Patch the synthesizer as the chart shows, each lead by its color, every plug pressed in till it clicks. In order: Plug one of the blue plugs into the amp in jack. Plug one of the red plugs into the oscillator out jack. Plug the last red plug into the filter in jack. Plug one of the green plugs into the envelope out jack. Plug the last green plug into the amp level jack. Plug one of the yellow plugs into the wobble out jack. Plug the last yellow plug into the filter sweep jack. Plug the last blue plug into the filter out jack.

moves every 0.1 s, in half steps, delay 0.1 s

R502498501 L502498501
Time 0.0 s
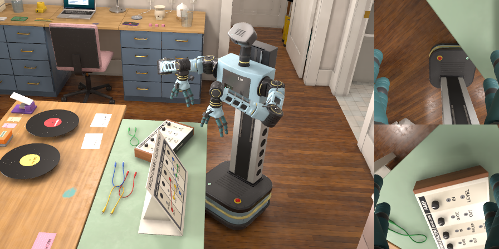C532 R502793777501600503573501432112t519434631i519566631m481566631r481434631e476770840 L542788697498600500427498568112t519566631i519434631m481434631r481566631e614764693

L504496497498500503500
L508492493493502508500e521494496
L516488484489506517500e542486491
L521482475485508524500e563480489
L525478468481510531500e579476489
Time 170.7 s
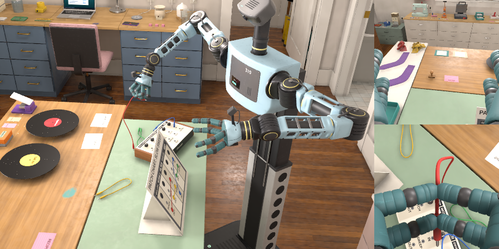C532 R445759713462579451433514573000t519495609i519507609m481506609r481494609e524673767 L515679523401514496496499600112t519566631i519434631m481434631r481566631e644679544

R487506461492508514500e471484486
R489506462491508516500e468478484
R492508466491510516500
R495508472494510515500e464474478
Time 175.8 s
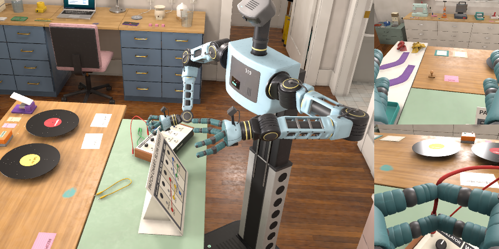C532 R458794703402514485485500599000t519495609i519507609m481505608r481496607e517720753 L515679523401514496496499600112t519566631i519434631m481434631r481566631e644679544

R558530470498530520500
R557528472498530520500
R550524475500526516500
R541520479499522513500
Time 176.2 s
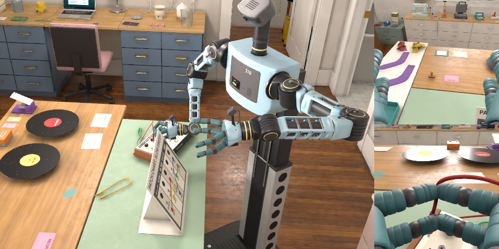C532 R467798698400503502502500600000t519495609i519507609m481505608r481496607e524733744 L515679523401514496496499600112t519566631i519434631m481434631r481566631e644679544

R527512488
hold
R507502499
hold
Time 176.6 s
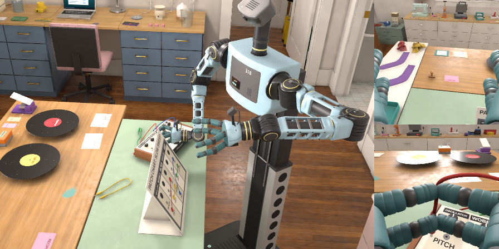C532 R469799697400500506506501600000t519495609i519507609m481505608r481496607e526737740 L515679523401514496496499600112t519566631i519434631m481434631r481566631e644679544

Rt500506496i500491494m500494495r500506496
Rt500505496i500492494m500494496r500505497
Rt500506496i500491494m500494495r500506496
Rt500505496i500492494m500494496r500505497
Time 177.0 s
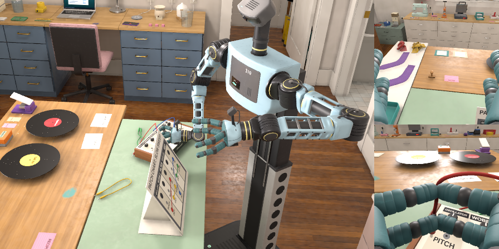C532 R469799697400500506506501600000t519495609i519507609m481505608r481496607e526737740 L515679523401514496496499600112t519566631i519434631m481434631r481566631e644679544

hold
hold
R501500503t500505497m500496501r500504501
Rm500500503r500501503
